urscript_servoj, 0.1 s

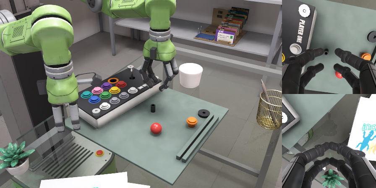R joints 9 -26 85 51 56 -144 91, 461 -262 113, -3 -2 -100, 73 -68 -1, 0, tips 18 -5 147, 18 6 147, -18 6 146, -18 -4 146. L joints -19 7 67 31 132 133 -25, 549 38 110, -1 0 -100, 100 9 -1, 21, tips 18 19 146, 18 -18 146, -18 -18 147, -18 18 147. Torso joints 666. Base. Camera 912 -600 551, -47 69 -55, 84 55 -2
servoj([0.1513, -0.4459, 1.4816, 0.8828, 0.9760, -2.5218, 1.5926]) # right
rq_move(255) # right
set_thumb([0.018, -0.005, 0.147]) # right
set_index([0.018, 0.006, 0.147]) # right
set_middle([-0.018, 0.006, 0.146]) # right
set_ring([-0.018, -0.004, 0.146]) # right
servoj([-0.3271, 0.1156, 1.1695, 0.5379, 2.2953, 2.3131, -0.4286]) # left
rq_move(213) # left
set_thumb([0.018, 0.019, 0.146]) # left
set_index([0.018, -0.018, 0.146]) # left
set_middle([-0.018, -0.018, 0.147]) # left
set_ring([-0.018, 0.018, 0.147]) # left
set_torso([0.666])
set_base([0.000, 0.000, 0.0000])

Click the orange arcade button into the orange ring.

servoj([0.1517, -0.4449, 1.4815, 0.8814, 0.9768, -2.5221, 1.5927]) # right
set_thumb([0.018, 0.006, 0.142]) # right
set_index([0.018, -0.008, 0.140]) # right
set_middle([-0.018, -0.006, 0.140]) # right
set_ring([-0.018, 0.009, 0.140]) # right
servoj([-0.3195, 0.2377, 1.1008, 0.4307, 2.3549, 2.2111, -0.7817]) # left
rq_move(202) # left
set_thumb([0.018, 0.021, 0.146]) # left
set_index([0.018, -0.021, 0.146]) # left
set_middle([-0.018, -0.021, 0.147]) # left
set_ring([-0.018, 0.020, 0.147]) # left
set_base([0.000, 0.000, -0.0001])
